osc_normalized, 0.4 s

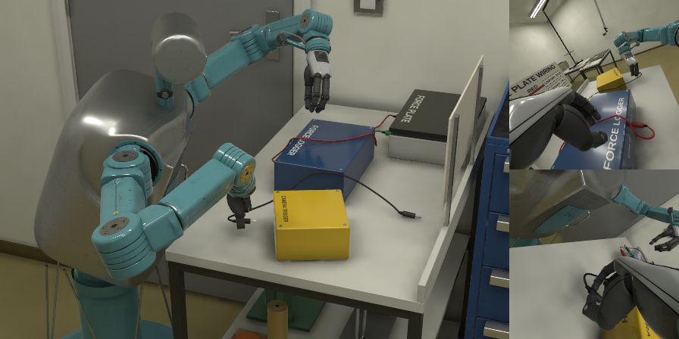R 396 -213 27, 12 2 -99, -6 100 1, 0, tips 19 35 106, 20 56 107, 7 45 62. L 516 162 161, -16 -27 -95, -44 88 -18, 24, tips 15 -27 124, 21 -66 125, 4 -66 125. Base. Camera 635 -1797 929, -12 89 -43, 99 13 -2

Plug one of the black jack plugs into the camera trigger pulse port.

[0.042, -0.298, -0.019, -0.001, -0.006, 0.091, 1.00, 0.000, 0.000, 0.000, 0.000, 0.000, 0.000, 0.000, 0.000, 0.000, 0.000, 0.000, 0.000, 0.000, 0.000, 0.000, 0.50, 0.000, 0.000, 0.000, 0.000, 0.000, 0.000, 0.000, 0.000, 0.000, 0.000, 0.000, 0.000]
